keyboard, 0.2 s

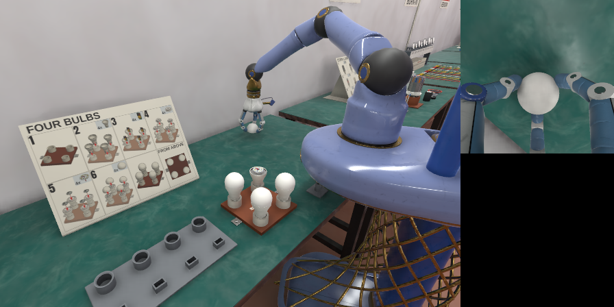R 97 447 1086, 0 100 1, -30 1 -96, 48, tips 0 -30 146, 29 16 146, -28 16 146. Base. Camera 491, -1 47 88, 100 2 0

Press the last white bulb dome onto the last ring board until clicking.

> a3 r9 s47 x15
